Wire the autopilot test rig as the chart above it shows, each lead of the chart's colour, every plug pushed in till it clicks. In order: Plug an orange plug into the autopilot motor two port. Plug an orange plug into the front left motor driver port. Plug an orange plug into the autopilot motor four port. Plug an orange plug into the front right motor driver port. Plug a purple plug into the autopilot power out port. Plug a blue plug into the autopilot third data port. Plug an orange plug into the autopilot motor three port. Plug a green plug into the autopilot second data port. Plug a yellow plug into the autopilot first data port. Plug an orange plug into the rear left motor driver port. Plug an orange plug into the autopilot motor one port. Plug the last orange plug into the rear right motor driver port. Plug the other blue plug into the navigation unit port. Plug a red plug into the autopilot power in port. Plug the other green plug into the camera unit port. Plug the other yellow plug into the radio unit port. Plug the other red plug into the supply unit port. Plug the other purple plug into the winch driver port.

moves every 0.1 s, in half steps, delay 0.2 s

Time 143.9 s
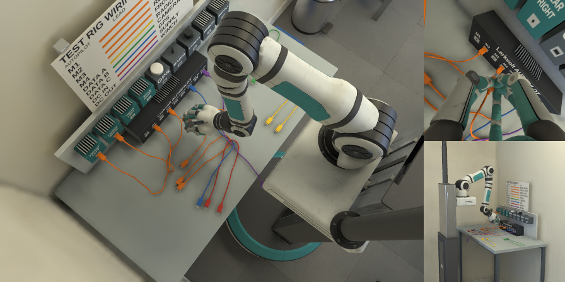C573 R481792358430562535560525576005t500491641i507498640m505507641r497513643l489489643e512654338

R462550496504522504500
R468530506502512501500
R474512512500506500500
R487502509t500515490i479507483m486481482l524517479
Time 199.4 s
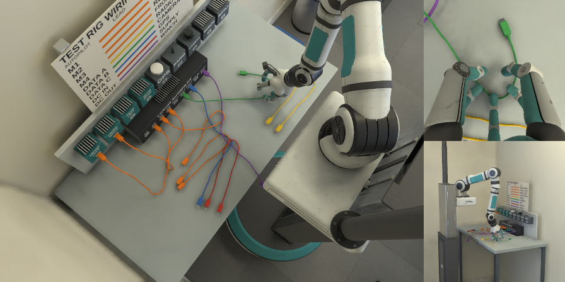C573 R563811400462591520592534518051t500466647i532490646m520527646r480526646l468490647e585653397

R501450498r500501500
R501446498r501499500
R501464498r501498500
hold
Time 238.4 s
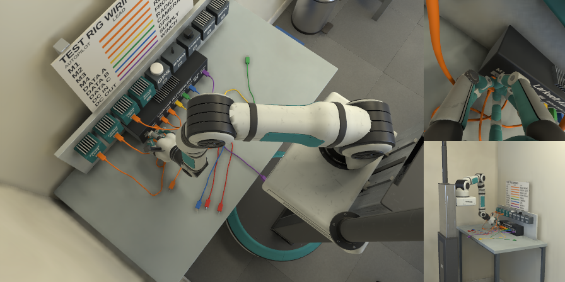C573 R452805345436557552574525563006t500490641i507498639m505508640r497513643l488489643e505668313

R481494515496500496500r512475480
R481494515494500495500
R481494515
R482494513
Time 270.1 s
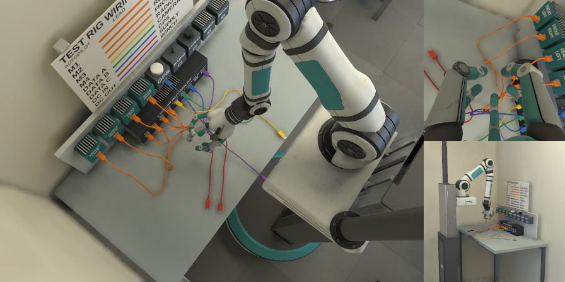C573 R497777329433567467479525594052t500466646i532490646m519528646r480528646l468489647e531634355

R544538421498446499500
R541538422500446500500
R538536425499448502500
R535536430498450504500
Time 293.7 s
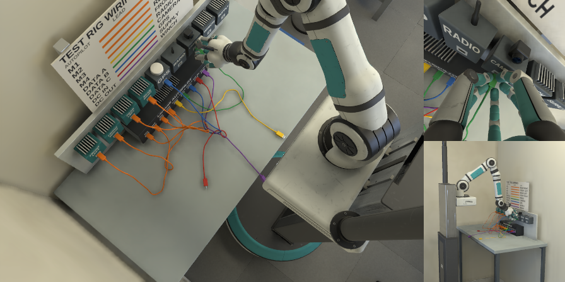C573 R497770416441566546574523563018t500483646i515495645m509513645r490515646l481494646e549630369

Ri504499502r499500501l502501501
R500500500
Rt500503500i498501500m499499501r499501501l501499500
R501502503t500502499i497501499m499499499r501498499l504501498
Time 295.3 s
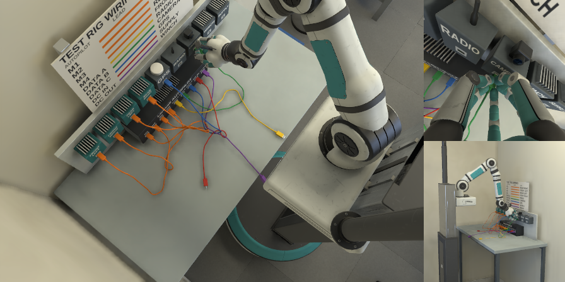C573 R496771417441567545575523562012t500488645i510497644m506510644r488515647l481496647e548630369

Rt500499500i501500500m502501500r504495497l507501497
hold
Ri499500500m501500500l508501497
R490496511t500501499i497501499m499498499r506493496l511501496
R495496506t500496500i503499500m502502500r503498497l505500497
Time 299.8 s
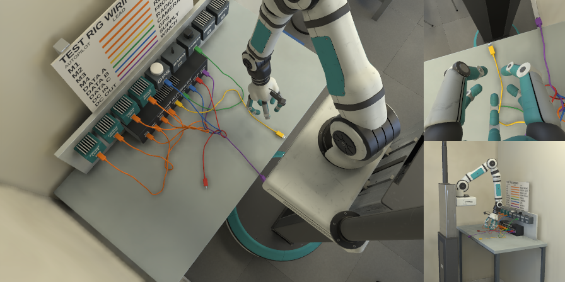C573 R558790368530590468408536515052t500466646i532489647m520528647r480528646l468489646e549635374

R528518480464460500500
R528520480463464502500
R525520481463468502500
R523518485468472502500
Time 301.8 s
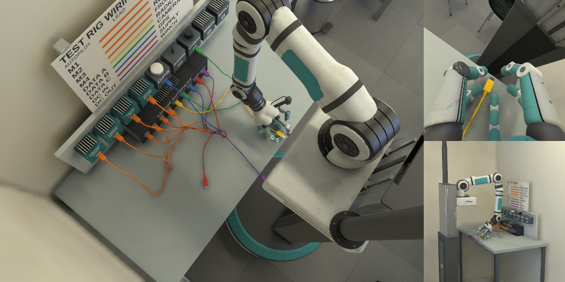C573 R572810353563566458430524432052t500466646i532489647m520528647r480528646l468489646e533667379

R502508501t500508500i491503500m495493500r504494501l507503500
R503506499t500511500i489504500m494491500r504492501l509504501
R503506499t500511500i492503500m493490500r504491501l509504501
R503506499t500505500i494502499m497495500r501495500l504502500
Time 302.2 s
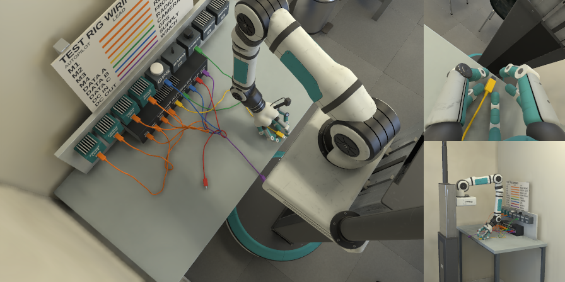C573 R572812353563566459430524432038t500473647i525492647m516522647r486522647l475491646e533668379

R503504499t500504500i496501500m497496500r498499500l499501500
Rt500503498i493502496m497496496r502494496l506504496
R503502499t500508495i487504493m493490493r506488493l512506493
Rt500510494i484505490m491487490r508485491l517508490
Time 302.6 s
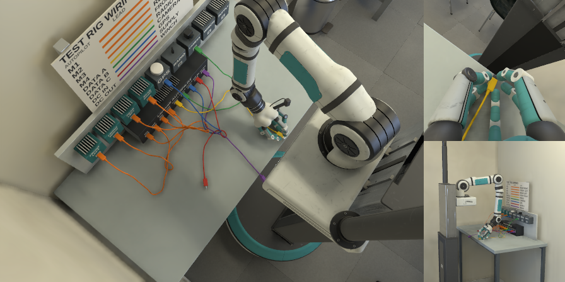C573 R572812353563566459430524432025t500480646i519494646m512516646r489519646l480491646e533669379

Rt500509495i486505492m491489492r508484491l516509490
Rt500508495i488504492m493490492r506483489l516511489
Rt500501499i497501498m498497498r501489495l507509495
R503490499t500494503i506498503m503504503r495497500l499506500
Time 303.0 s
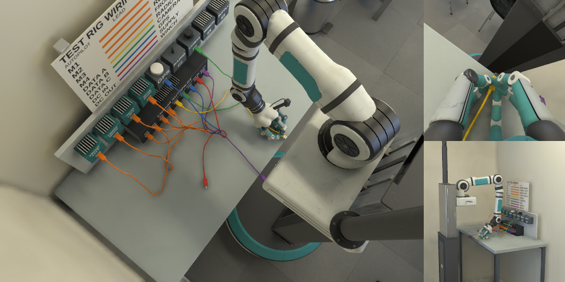C573 R572813353563566458430524432010t500488642i508497640m506509641r496515643l487490643e533670379

R502482501t500492504i509498505m504506505r493499502l496505502
R499474502502502501500t500494503m504506504l497505501
R496470503508508502500t500499501i502500501m501501501r498495499l502505499
R491470504514514503500t500509495i488504493m493490493r507485491l514509491
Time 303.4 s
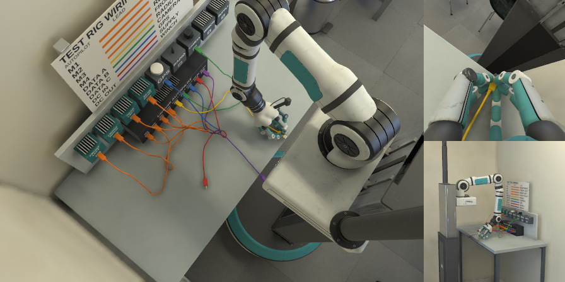C573 R572809353562566458430524433021t500481645i514495644m509513644r491518645l483491646e534666379

R488474505519518503500t500518489i477507483m486480483r514476482l525513481
R492484503513512502500t500520487i475508480m485478480r515473478l528514477
R499494502504504500500t500512492i484506487m489484486r510477483l521514482
Ri487504490
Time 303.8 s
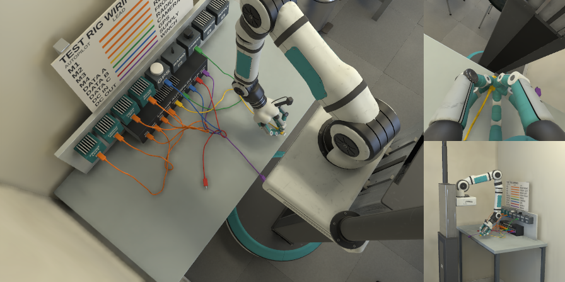C573 R569804354557572460423529443008t500489641i505498638m507508641r497515642l489490643e536658377

Rt500512491i485505488m486483483r509476481l523516480
hold
R497494501506506501500t500512492
R486486506521520504500i486505488
R477478511531532505500
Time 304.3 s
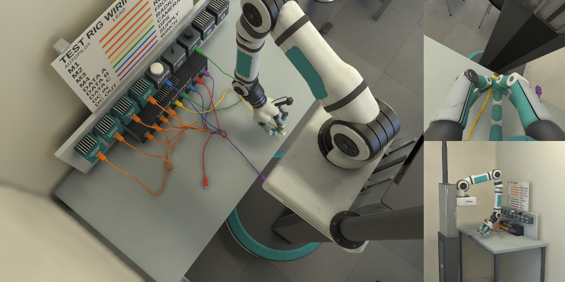C573 R569804355557572460423530444008t500489640i504499637m507508641r498514642l489490643e536657377

R474478512535536506500
R473480513534538508500
R472480515534542508500
R471480517534542508500
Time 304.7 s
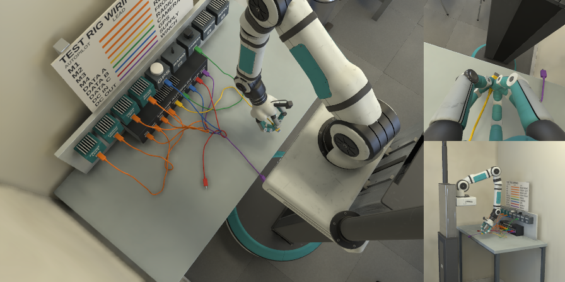C573 R563801357545583466411537472008t500489641i504499637m507508641r498514642l489490643e539646374

R470480516533542510500
R468480515530542511500
R467482517528544512500
R464482518527544513500
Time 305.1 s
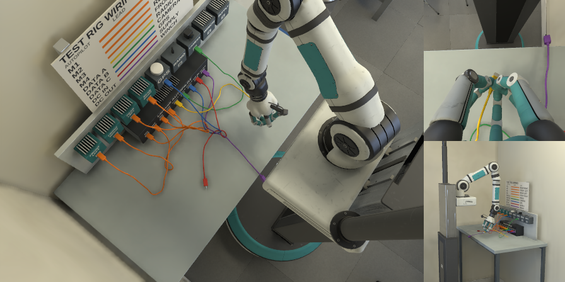C573 R556797361530593477406533512008t500489641i504499637m507508641r498514642l489490643e542636370

R464480518526544515500
R462480519523546516500
R460480518522546518500
R457480519521546520500
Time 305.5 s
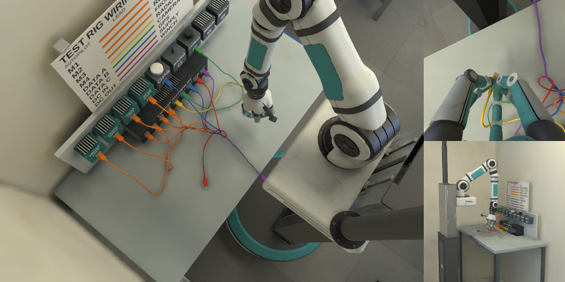C573 R547793366514598489414518548008t500489641i504499637m507508641r498514642l489490643e545629365

R455478518518546522500
R455476518515546523500
R457476519513548527500
R456474521510548530500
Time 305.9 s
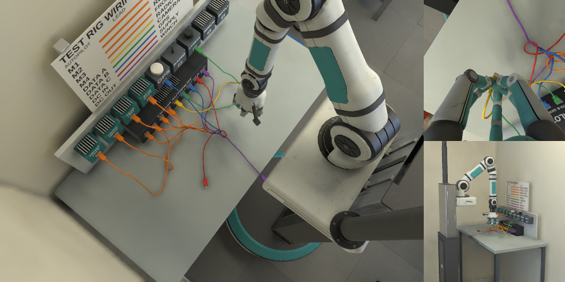C573 R536788370497600502436497577008t500489641i504499637m508508641r498514642l489490643e546624360

R456472521509546531500
R456472521507546530500
R458474521504546531500
R458474521503544535500
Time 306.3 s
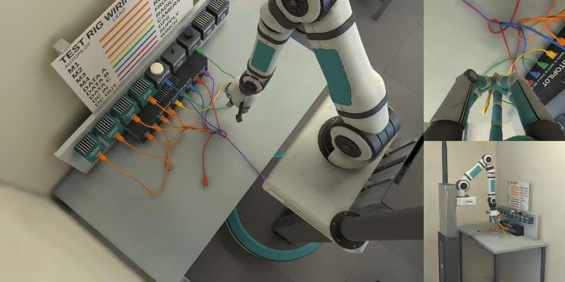C573 R525783375479597515470479593008t500489641i504499637m508508641r498514642l489490643e548621357

R460476522500544536500
R460478522498544535500
R461482521495542536500
R461484521495542538500
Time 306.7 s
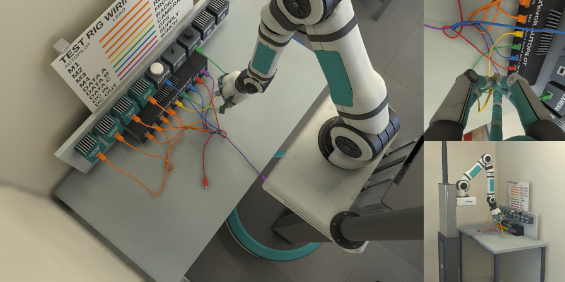C573 R515777381462589526510476597008t500489641i504499637m508508641r498514642l489490643e547621356

R462486521493542537500
R462488521492540538500
R462490521492538538500
R462492523490538538500
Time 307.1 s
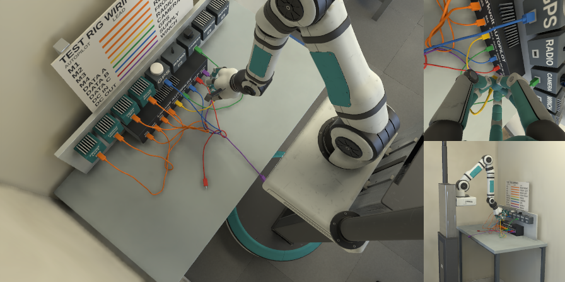C573 R505774386449578536546489588008t500489641i504499637m508508641r498514642l489490643e543624357

R461492525487536538500
R461494529488532537500
R457496532492526530500
R458498530494518521500
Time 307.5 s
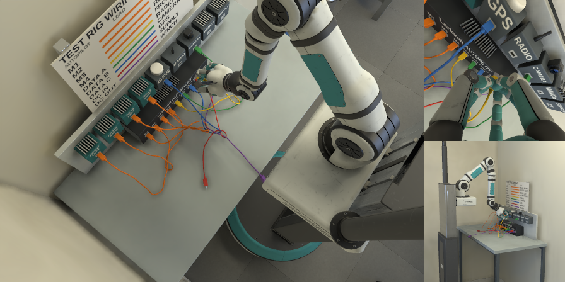C573 R495772391440565546569512572008t500489641i504499637m508508641r498514642l489490643e538630359

R465498525496510513500
R479498519499504506500
R493498510
hold
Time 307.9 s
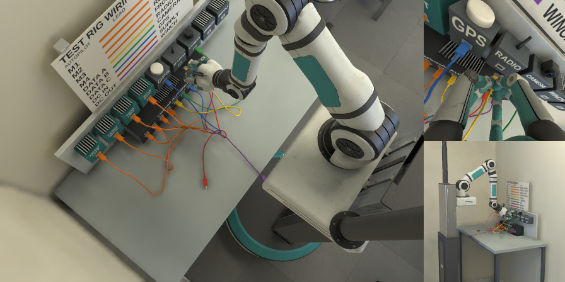C573 R486772398437559551574526562008t500489641i504499637m508508641r498514642l489490643e535634359

hold
hold
hold
hold
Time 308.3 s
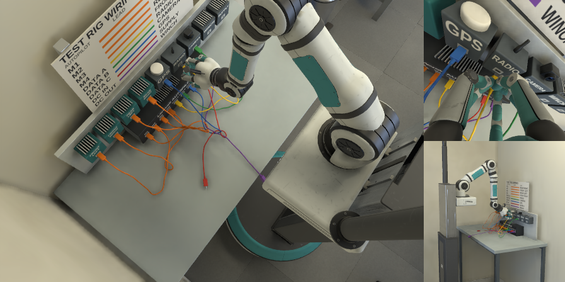C573 R486772399437559551574525562008t500489641i504499637m508508641r498514642l489490643e535634359

R504496500
hold
hold
hold
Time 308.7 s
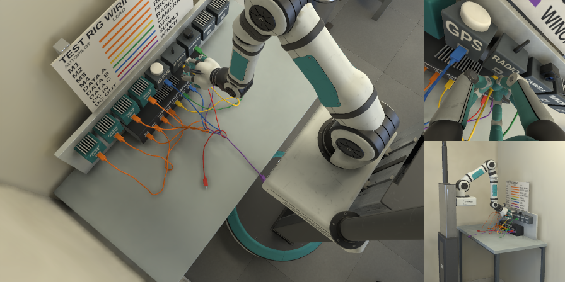C573 R486771399437559551574525562008t500489641i504499637m508508641r498514642l489490643e535634359

R503502499498504504500
R501504498495506506500
R499500502
R497498505499500502500
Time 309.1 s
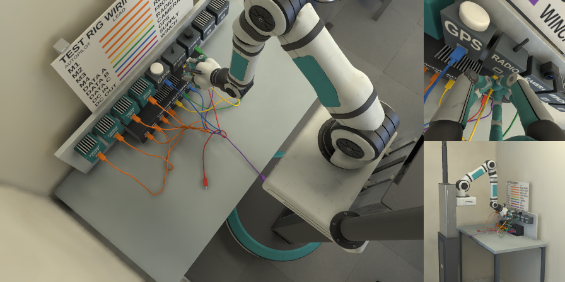C573 R486772398437558551575528560008t500489641i504499637m508508641r498514642l489490643e534634359

R495498506
R495500506
R492498507
R491498509
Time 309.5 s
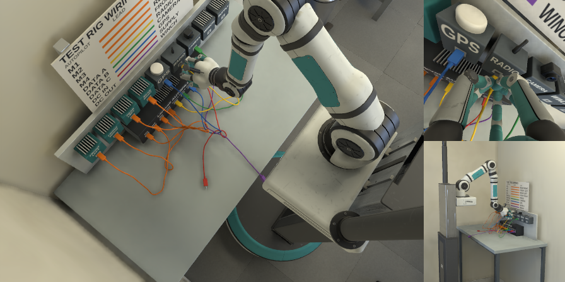C573 R484772400436558551575529560008t500489641i504499637m508508641r498514642l489490643e534635360

R492498507
hold
R495498506
hold
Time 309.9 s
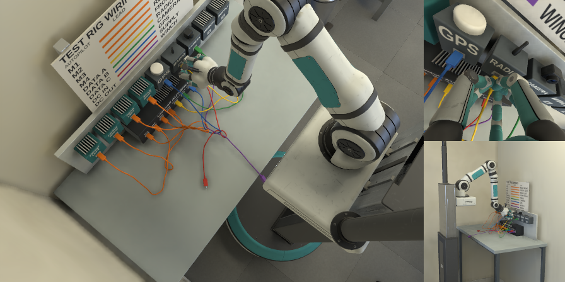C573 R484772400437558551575529560008t500489640i503499637m507508641r498514642l489490643e534635360

hold
R487496512498500499500
R481494515496500496500
R478492518496500496500
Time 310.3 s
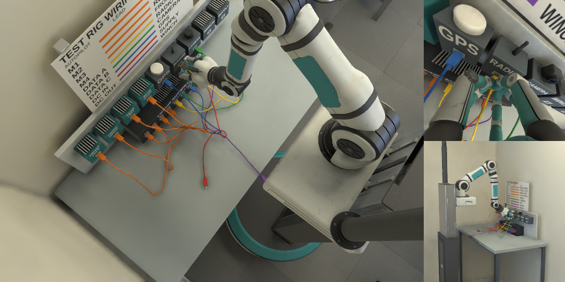C573 R483772400437559550575529560008t500489640i503499637m507508641r498514642l489490642e535634360

R478492518497502496500
hold
Rr509476482
R487498513
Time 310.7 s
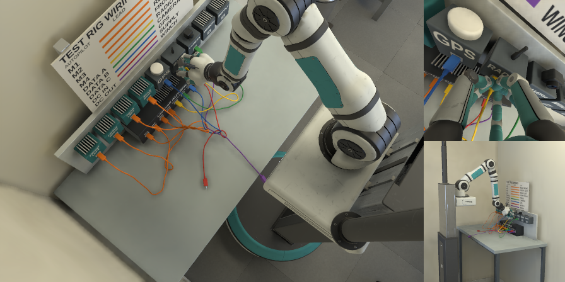C573 R482771401440563549577528558008t500489640i503499637m507508641r498514642l489490642e536632358

hold
hold
hold
hold
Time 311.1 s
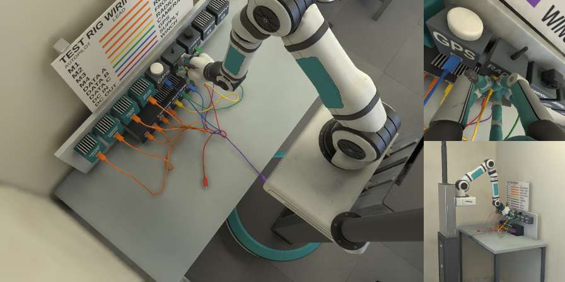C573 R482771401440563549577528558008t500489640i503499637m507508641r498514642l489490642e536632358

hold
R494498508i487504489m487483484r511478482l523513481
R499498502t500506496i494502495m491489490r507484488l517510487
R502498501t500493502i510497504m501503500r497498499l500504498
R504498500t500482506i523493509m509514505r489510504l486499504
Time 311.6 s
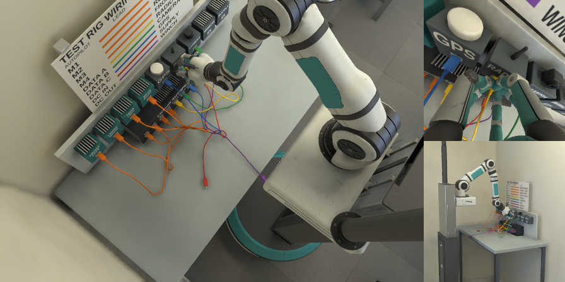C573 R482771401440563549576528558008t500489640i503499637m507508641r498514642l489490642e536632358

R508498497t500482506i524493509m509516506r486512505l483498504
R513498493r485513505l482499504
R516496490i513496504r489505502l489501502
R520496488t500499500i509497503r495500501l497502501
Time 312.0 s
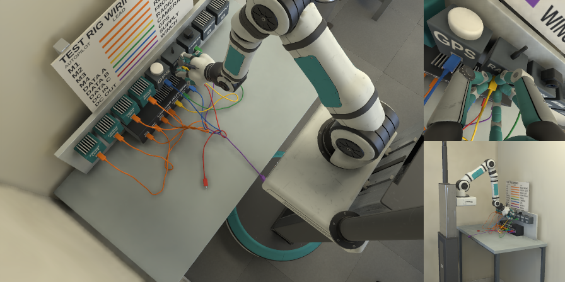C573 R483772401440563549576528558036t500473646i520494644m515520645r489523645l477489645e536632358

R525494481t500499500i505498501m501502500l500501500
R530488477500498500500t500499500i501499500m501501500
R534480472500496500500
R535472466500492500500t500498500m501501500r500501500l499500500
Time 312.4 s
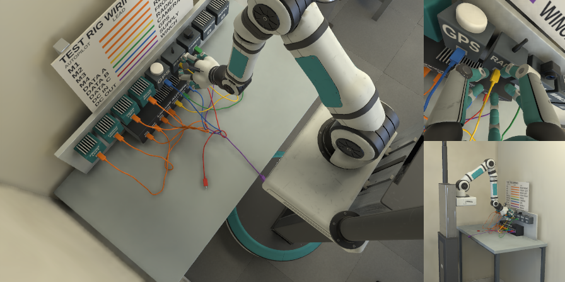C573 R487770397439562549576528558045t500470647i531490647m517525647r481525647l470490647e537630357

R527464455497478501500t500497500i502500500m502503500r498503500l497499500
R517462444496464503500t500497500
R506470434495454502500
R496480428492446498500l499500500
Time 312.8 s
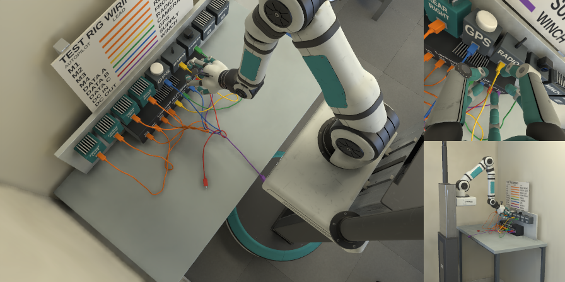C573 R493764388434563541568529567049t500467647i531490647m519526647r481526647l469490647e544623356

R492492422489444495500
R491504415488444492500
R489520405487446489500
R486532399484446487500
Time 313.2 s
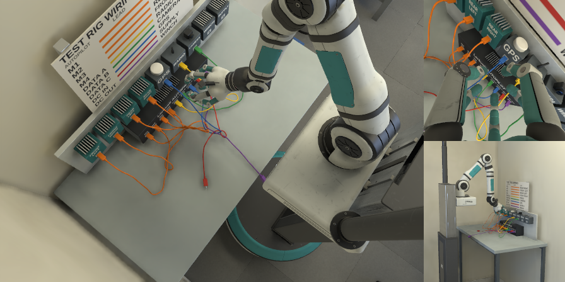C573 R492761370425566509539532586052t500466647i532490647m520528647r480528647l468490647e549619355

R482542397485446486500
R482548402487446487500
R484548411489444490500
R485544423493444496500
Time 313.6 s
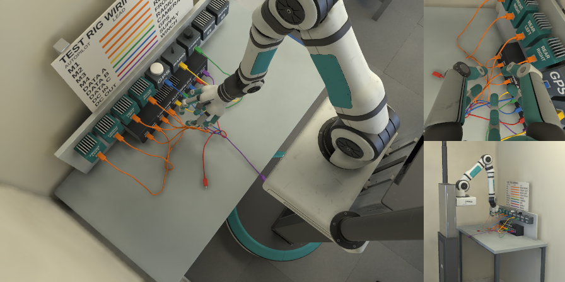C573 R488769347436572474506539592052t500466647i532490647m520528647r480528647l468490647e540625354

R491536437496444504500
R498530450496444509500
R506526461495444511500
R512524468494446513500
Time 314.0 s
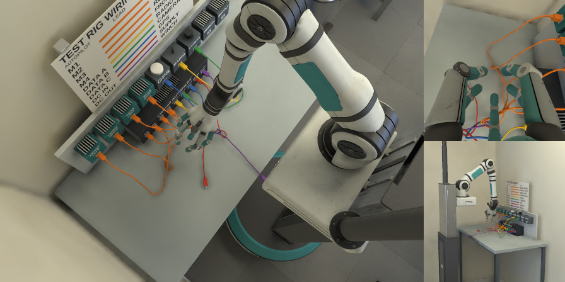C573 R485778331453571447468543585052t500466647i532490647m520528647r480528647l468490647e530635354

R518524473496446513500
R523522476496446513500
R528522480496446513500
R530524481497446514500
